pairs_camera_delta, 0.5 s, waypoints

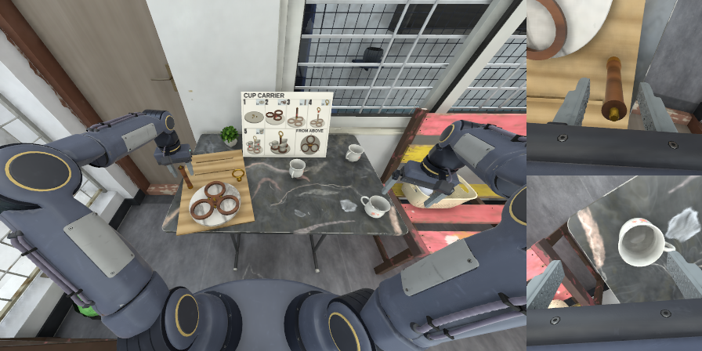R 454 66 557, 0 67 74, -91 -31 28, 110. L -313 -11 688, -1 66 75, -98 13 -12, 50. Base. Head 0 48. Camera 896, 0 -67 -75

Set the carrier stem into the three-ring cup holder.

R: position x=+0 y=+0 z=+0 | L: position x=+0 y=+0 z=+0 rotation rx=-0.2 ry=+0.0 rz=+0.0 grip=-50 | base forward=+0 left=+1 turn_left=+0.0 | head pan=+0.1 tilt=+0.0
